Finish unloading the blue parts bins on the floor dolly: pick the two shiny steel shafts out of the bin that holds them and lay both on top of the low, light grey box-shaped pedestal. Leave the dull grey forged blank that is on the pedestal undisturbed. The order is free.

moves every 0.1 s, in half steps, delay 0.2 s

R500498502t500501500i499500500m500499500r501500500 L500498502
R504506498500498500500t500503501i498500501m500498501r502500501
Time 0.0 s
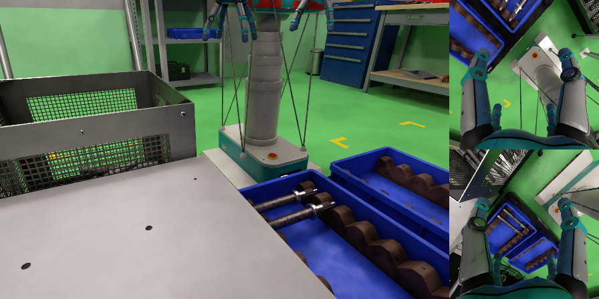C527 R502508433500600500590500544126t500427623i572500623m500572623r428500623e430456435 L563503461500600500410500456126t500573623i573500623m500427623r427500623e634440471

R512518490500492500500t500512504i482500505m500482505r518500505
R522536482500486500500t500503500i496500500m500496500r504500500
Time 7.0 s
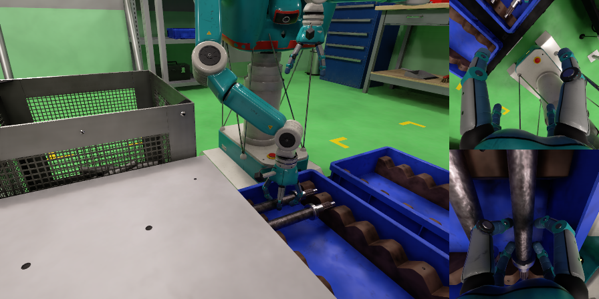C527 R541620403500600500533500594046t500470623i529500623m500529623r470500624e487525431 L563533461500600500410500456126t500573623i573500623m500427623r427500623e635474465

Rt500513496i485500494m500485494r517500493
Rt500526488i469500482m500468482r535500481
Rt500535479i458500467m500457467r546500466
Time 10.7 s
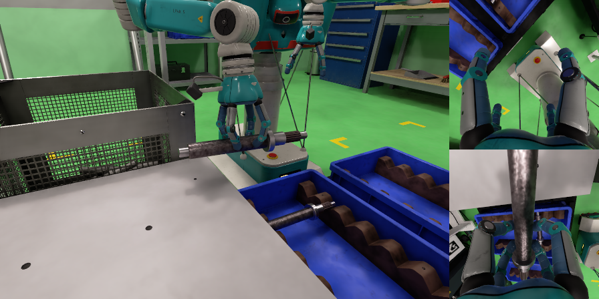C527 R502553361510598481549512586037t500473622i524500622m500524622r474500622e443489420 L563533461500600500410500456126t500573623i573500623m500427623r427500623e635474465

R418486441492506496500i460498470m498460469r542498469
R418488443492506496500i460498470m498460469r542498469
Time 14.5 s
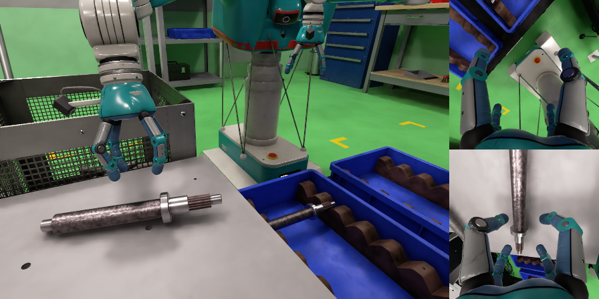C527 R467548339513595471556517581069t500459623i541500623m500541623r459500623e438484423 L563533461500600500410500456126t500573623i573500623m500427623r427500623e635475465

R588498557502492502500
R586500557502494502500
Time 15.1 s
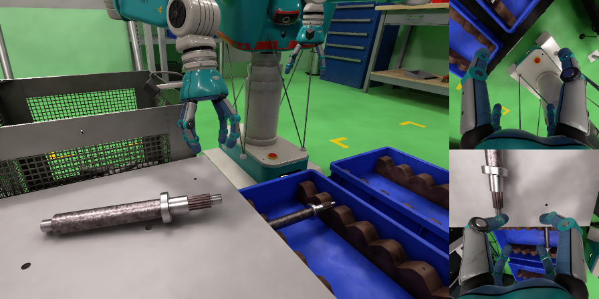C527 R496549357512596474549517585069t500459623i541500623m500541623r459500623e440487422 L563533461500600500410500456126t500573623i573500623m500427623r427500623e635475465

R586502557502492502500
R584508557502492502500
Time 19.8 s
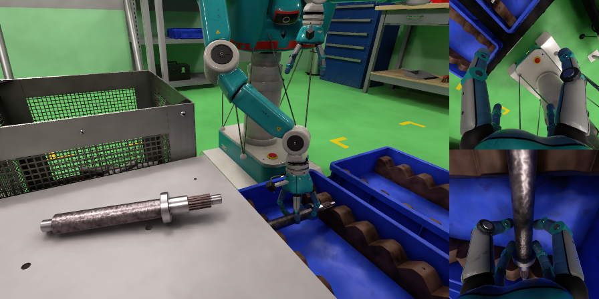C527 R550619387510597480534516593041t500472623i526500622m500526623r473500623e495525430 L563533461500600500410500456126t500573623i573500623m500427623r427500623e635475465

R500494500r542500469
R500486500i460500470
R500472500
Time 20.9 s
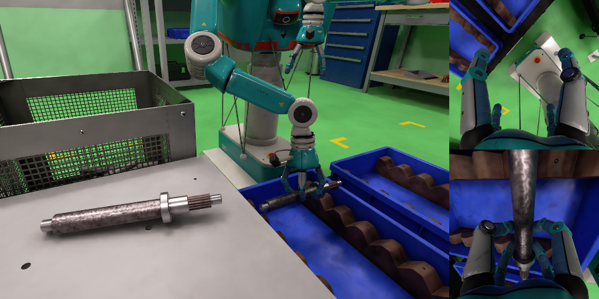C527 R550598386509598480534516593038t500474622i525500622m500525622r474500622e483518423 L563533461500600500410500456126t500573623i573500623m500427623r427500623e635475465

hold
hold
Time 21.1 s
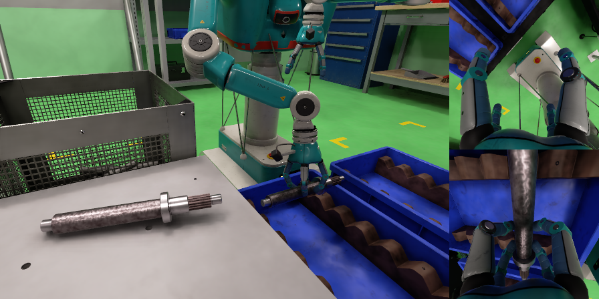C527 R551595386509598480534516593038t500474622i525500622m500525622r474500622e483518423 L563533461500600500410500456126t500573623i573500623m500427623r427500623e635474465

R500474500
R496458498502502500500
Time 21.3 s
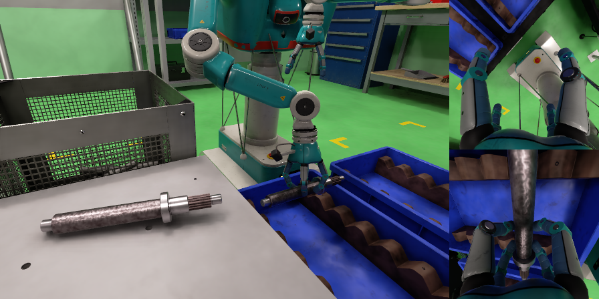C527 R550596386509598480534516593038t500474622i525500622m500525622r474500622e483518423 L563533461500600500410500456126t500573623i573500623m500427623r427500623e635475465

R492436494
R490420496502504500500i460501470r541501469
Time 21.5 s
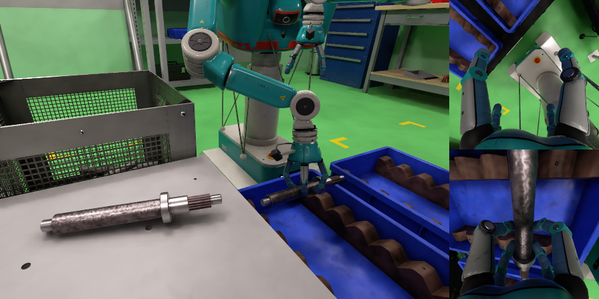C527 R550594385509598480534515593038t500474622i525500622m500525622r474500622e482517422 L563533461500600500410500456126t500573623i573500623m500427623r427500623e635475465

R488402492504506500500i460501470r541501469
R484392492506506500500i460501470r541501469
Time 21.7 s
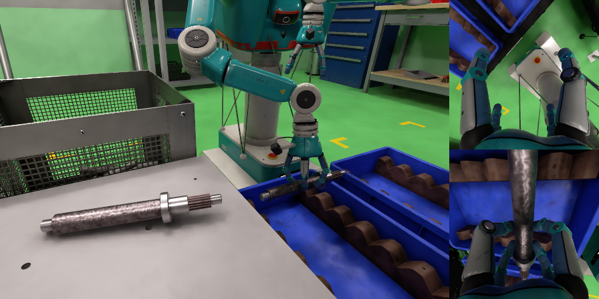C527 R549587385509598481535514593038t500474622i525500622m500525622r474500622e479514420 L563533461500600500410500456126t500573623i573500623m500427623r427500623e635475465

R472390486506506500500i460501470r541501469
R460396484506506500500i460501470r541501469
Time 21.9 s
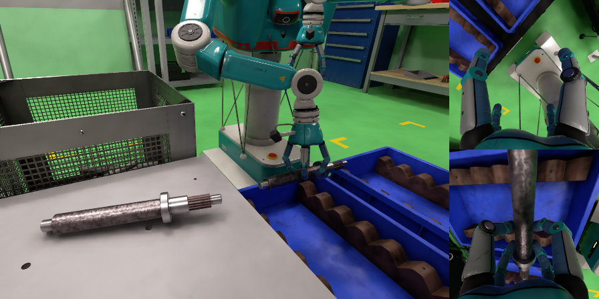C527 R548577384509598483537512592038t500474622i525500622m500525622r474500622e475510417 L563533461500600500410500456126t500573623i573500623m500427623r427500623e635475465

R446406478506506500500i460501470r541501469
R432420474506506500500i460501470r541501469
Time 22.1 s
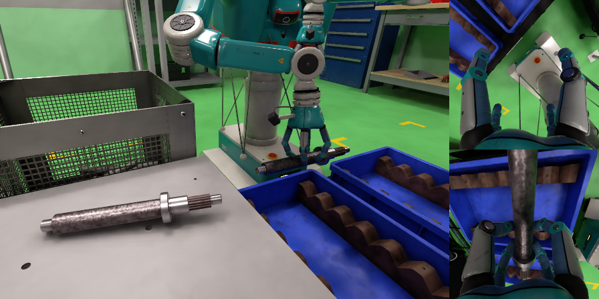C527 R544567382508599486539510591038t500474622i525500622m500525622r474500622e471505415 L563533461500600500410500456126t500573623i573500623m500427623r427500623e635475465

R416440465504506500500i460502470r541502469
R408458463504506500500i460502470r541502469
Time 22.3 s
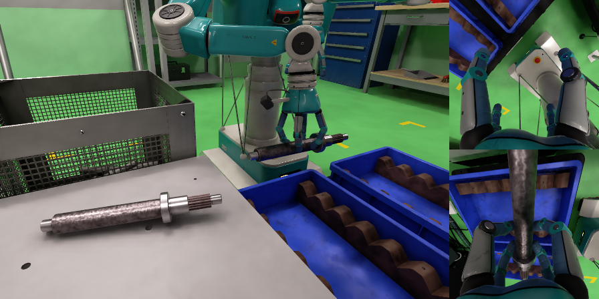C527 R538558380508599488541508591038t500474622i525500622m500525622r474500622e465500414 L563533461500600500410500456126t500573623i573500623m500427623r427500623e635475465

R404472461506508500500i460502470r541502469
R404480461506508500500i460502470r541502469
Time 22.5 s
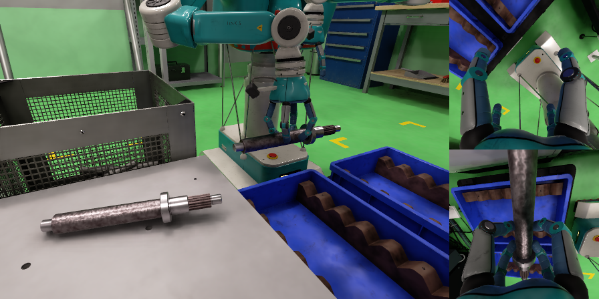C527 R528554376508599489543506590038t500474622i525500622m500525622r474500622e458496415 L563533461500600500410500456126t500573623i573500623m500427623r427500623e635475465

R402488461506506500500i460502470r541502469
R402490461506506500500i460502470r541502469
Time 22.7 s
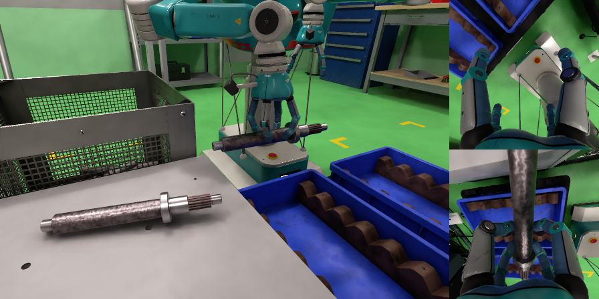C527 R518552372508599492546503589038t500474622i525500622m500525622r474500622e452493416 L563533461500600500410500456126t500573623i573500623m500427623r427500623e635475465

R402488459504506502500i460502470r541502469
R404486459504506502500i460502470r541502469
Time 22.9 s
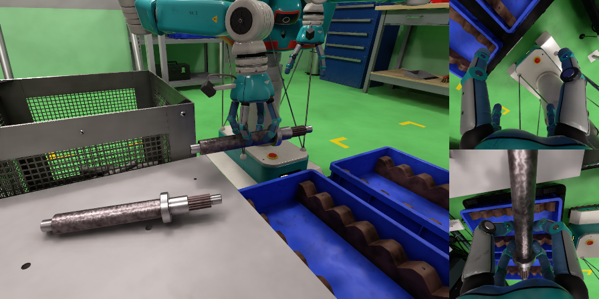C527 R507552367508600494548501588038t500474622i525500622m500525622r474500622e447491418 L563533461500600500410500456126t500573623i573500623m500427623r427500623e635475465

R404488461504506500500i460502470r541502469
R404488461504506500500i460502470r541502469
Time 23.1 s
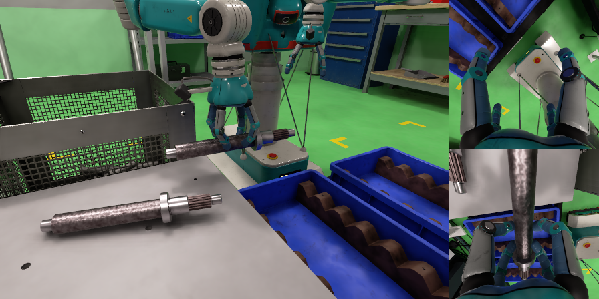C527 R497552363507600496549500587038t500474622i525500622m500525622r474500622e444488419 L563533461500600500410500456126t500573623i573500623m500427623r427500623e635475465

R402490461506508502500i460502470m501459469r541502469
R402490461506508502500i460502470m501459469r541502469
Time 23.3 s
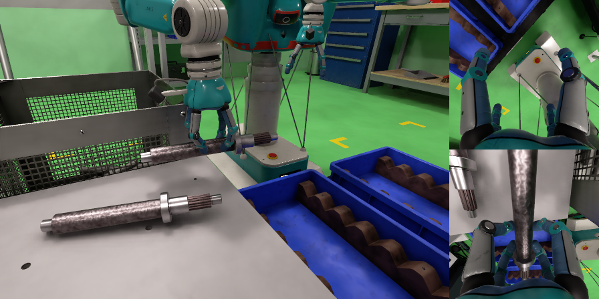C527 R489552360508600498551498586038t500474622i525500622m500525622r474500622e443487420 L563533461500600500410500456126t500573623i573500623m500427623r427500623e635475465

R406500463i460502470m501459469r541502469
R416512467500502500500i460502470r541502470
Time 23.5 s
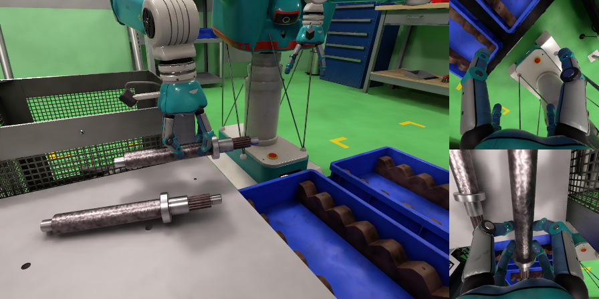C527 R475553354507600501554496584038t500474622i525500622m500525622r474500622e443486419 L563533461500600500410500456126t500573623i573500623m500427623r427500623e635475465

R438526476i460502470r541502470
R458534486i460503470r541503470
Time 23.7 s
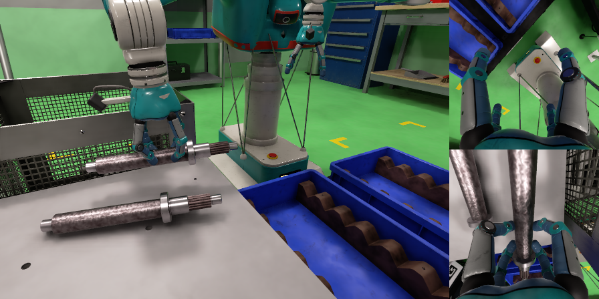C527 R465555350507600502555495583038t500474622i525500622m500525622r474500622e445487418 L563533461500600500410500456126t500573623i573500623m500427623r427500623e635475465

R480530494i460503470m501459469r541503469
R492518498i460503470m501459469r541503469
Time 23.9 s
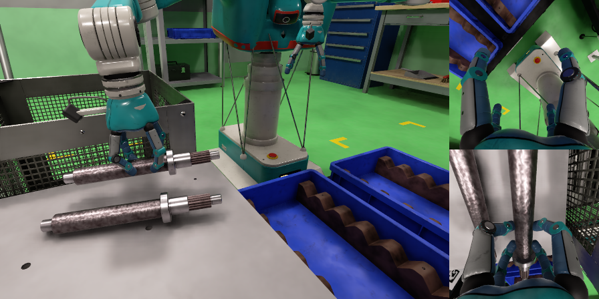C527 R459559348508600502555494583038t500474622i525500622m500525622r474500622e448489417 L563533461500600500410500456126t500573623i573500623m500427623r427500623e635475465

R498506500i460503470m501459469r541503469
R498500500i460503470m501459469r541503469
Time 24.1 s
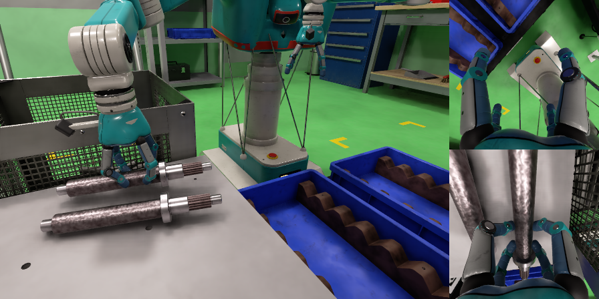C527 R457563347508600502555494583037t500474622i525500622m500525622r474500622e449490417 L563533461500600500410500456126t500573623i573500623m500427623r427500623e635475465

R500498502t500529483i460503471m501459469r541503469
R500500502i460503471m501459469r541503469
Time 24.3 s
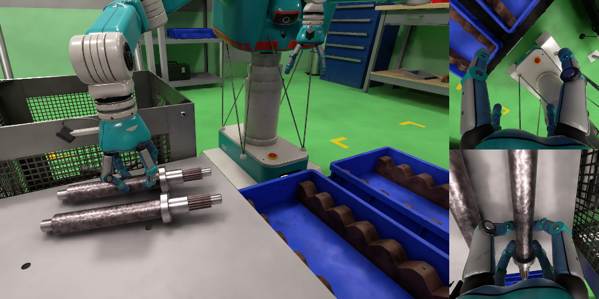C527 R457565347507600501555495583037t500474622i525500622m500525622r474500622e451491416 L563533461500600500410500456126t500573623i573500623m500427623r427500623e635474465

Ri460503471m501459469r541503469
Ri460503471m501459469r541503469
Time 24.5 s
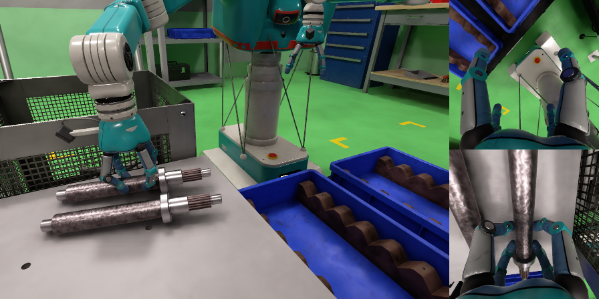C527 R457565347507600501555495583037t500474622i525500622m500525622r474500622e451491416 L563533461500600500410500456126t500573623i573500623m500427623r427500623e635475465

Ri460503471m501459469r541503469
Ri460503471m501459469r541503469
R500506502t500523488i467502480m501466479r534502479
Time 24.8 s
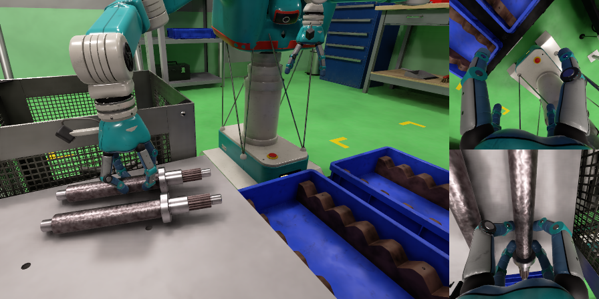C527 R457565347507600501555495583037t500474622i525500622m500525622r474500622e451492416 L563533461500600500410499456126t500573623i573500623m500427623r427500623e635475465

R500502502t500508497i487501495m500487495r513501495
R500498502t500499500i501500500m500501500r499500500
R500496504502500500500t500498500i502500500m500502500r498500500
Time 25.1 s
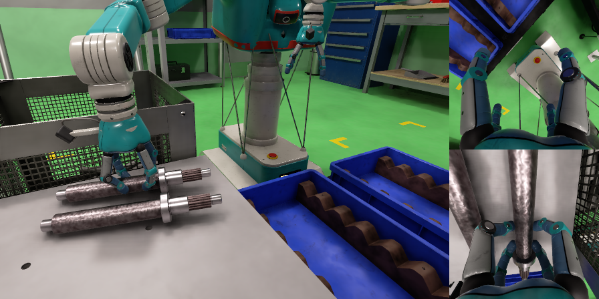C527 R457565347507600501555495583038t500474622i525500622m500525622r474500622e451492416 L563533461500600500410499456126t500573623i573500623m500427623r427500623e635475465

Rt500497500i503500500m500503500r497500500
R500498502t500497500i503500500m500503500r497500500
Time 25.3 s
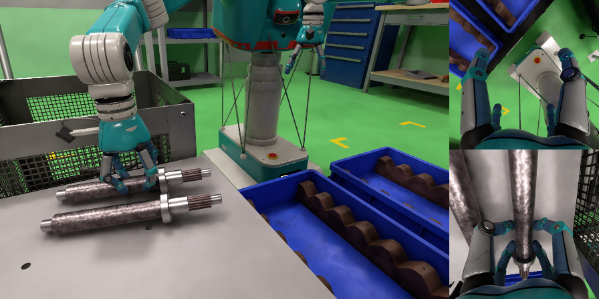C527 R457565347507600501555495583042t500472622i527500622m500527623r472500623e451491416 L563533461500600500410500456126t500573623i573500623m500427623r427500623e635475465

Rt500487501i513500500m500513500r487500500
Rt500486501i515500500m500515500r486500500
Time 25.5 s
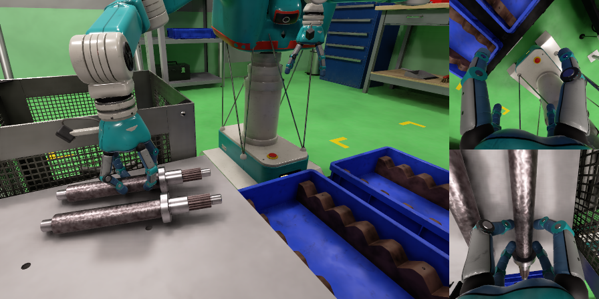C527 R457565347507600502555494583046t500470622i529500622m500529623r471500623e451491416 L563533461500600500410500456126t500573623i573500623m500427623r427500623e635475465

Rt500491501i512500500r490500500
Rt500498500i505500500m500505500
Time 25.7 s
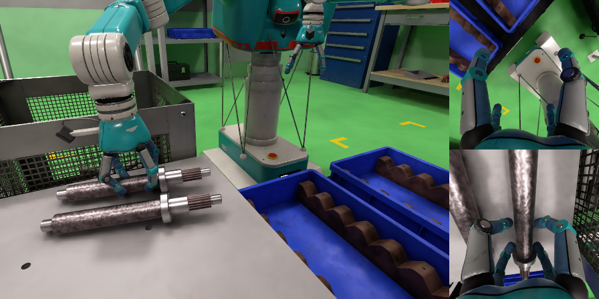C527 R457565347507600502555494583062t500461623i537500623m500537623r463500623e451492416 L563533461500600500410500456126t500573623i573500623m500427623r427500623e635475465

R500494500t500501500m500500501
R498484500m500498500
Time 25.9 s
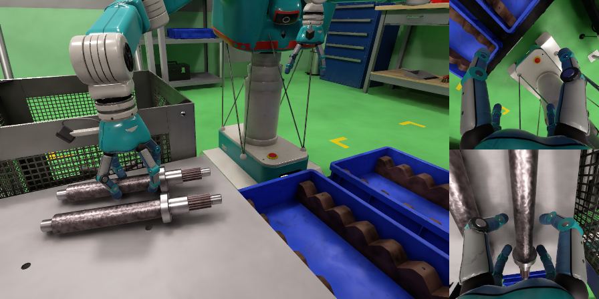C527 R457565347507600502555494583071t500458623i542500623m500543623r459500623e451492416 L563533461500600500410500456126t500573623i573500623m500427623r427500623e635475465

R498472500
R498458502m500499500
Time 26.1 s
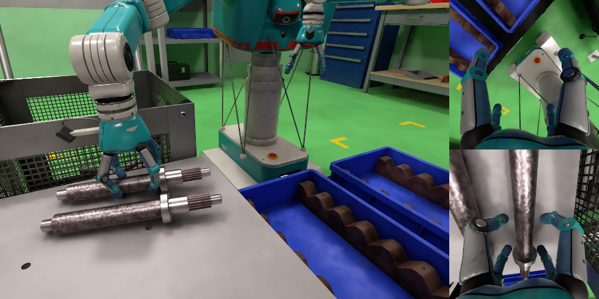C527 R457564347507600502555494583069t500459623i542500623m500542623r459500623e451491416 L563533461500600500410500456126t500573623i573500623m500427623r427500623e635475465

R496442502t500495500i504500500m500504500r496500500
R498428502t500493500i506500500m500507500r493500500
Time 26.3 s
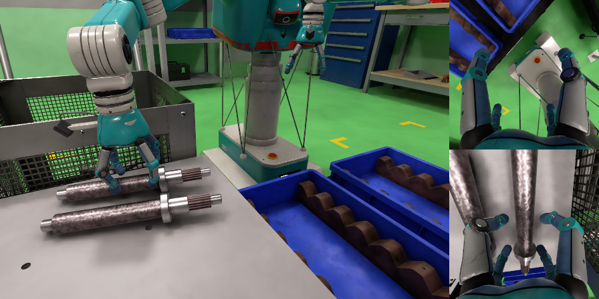C527 R457560347507600502555495583068t500459623i542500623m500541623r459500623e449489417 L563533461500600500410500456126t500573623i573500623m500427623r427500623e635475465

R500418504t500496500i503500500m500504500r496500500
R504422504t500491500i510500500m500510500r490500500
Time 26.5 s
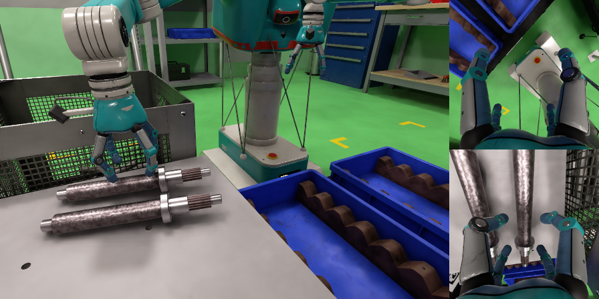C527 R456552347507600502555495583075t500455623i544500623m500544623r456500623e446486417 L563533461500600500410500456126t500573623i573500623m500427623r427500623e635475465

R508432504t500497500i504500500m500504500r496500500
R508450504t500489500i511500500m500511500r489500500
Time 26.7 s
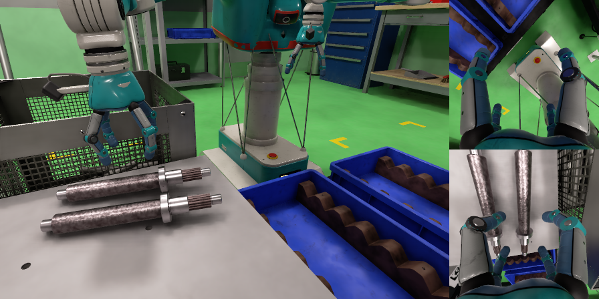C527 R457546347507600502555495583079t500454623i546500623m500546623r454500623e444484418 L563533461500600500410500456126t500573623i573500623m500427623r427500623e635475465

R504466504t500484500i516500500m500517500r484500500
R502482502t500481501i522500500m500522500r479500500
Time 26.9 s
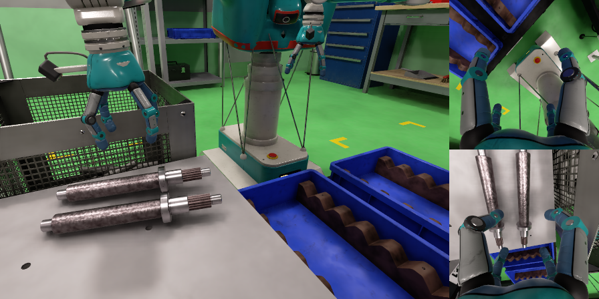C527 R458538348507600502555495583089t500449623i551500623m500551623r449500623e442479418 L563533461500600500410500456126t500573623i573500623m500427623r427500623e635475465

R502492502
R500496502t500492500i509500500r491500500
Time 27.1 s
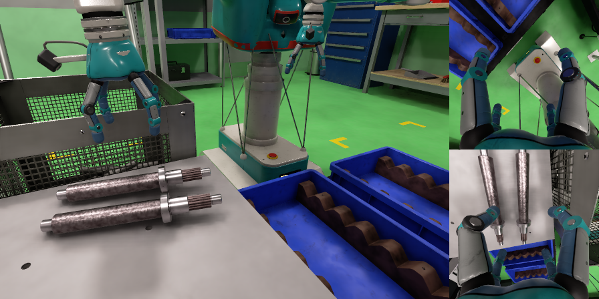C527 R458536348507600502555495583115t500436624i564500623m500564624r436500623e441478418 L563533461500600500410500456126t500573623i573500623m500427623r427500623e635475465

Rt500496499
hold
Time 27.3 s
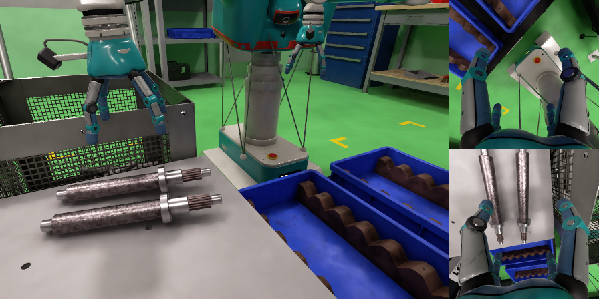C527 R458536348507600502555494583126t500429624i573500623m500573623r428500623e441478418 L563533461500600500410500456126t500573623i573500623m500427623r427500623e635475465

hold
hold
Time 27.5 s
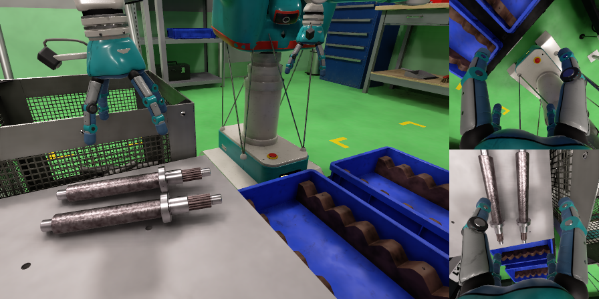C527 R458536348507600502555494583126t500428623i573500623m500573623r427500623e441478418 L563533461500600500410500456126t500573623i573500623m500427623r427500623e635475465

hold
hold
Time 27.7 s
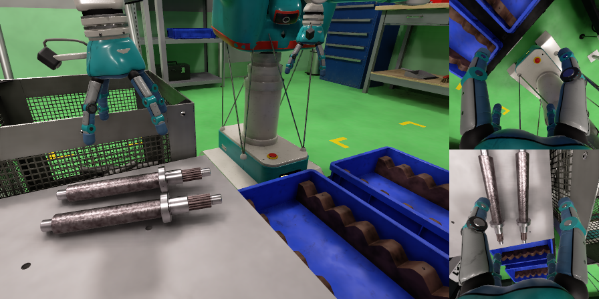C527 R458536348507600502555494583126t500427623i573500623m500573623r427500623e441478418 L563533461500600500410500456126t500573623i573500623m500427623r427500623e635475465

hold
hold
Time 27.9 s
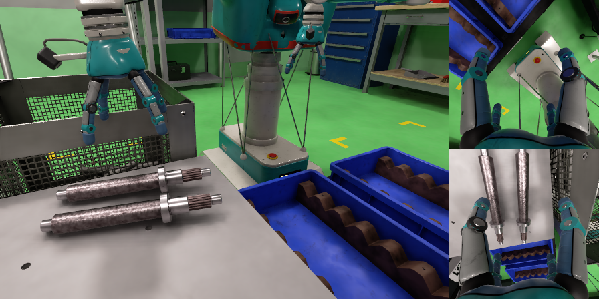C527 R458536348507600502555494583126t500427623i573500623m500573623r427500623e441478418 L563533461500600500410500456126t500573623i573500623m500427623r427500623e635475465

hold
hold
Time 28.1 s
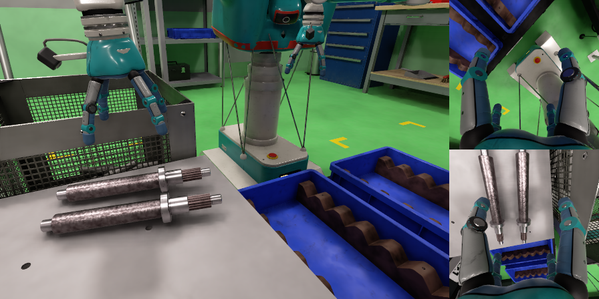C527 R458536348507600502555494583126t500427623i573500623m500573623r427500623e441478418 L563533461500600500410500456126t500573623i573500623m500427623r427500623e635475465

hold
hold
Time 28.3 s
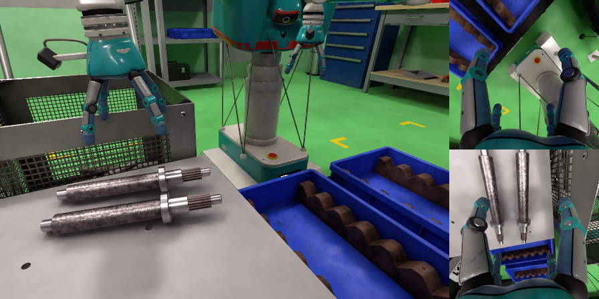C527 R458536348507600502555494583126t500427623i573500623m500573623r427500623e441478418 L563533461500600500410500456126t500573623i573500623m500427623r427500623e635475465

done
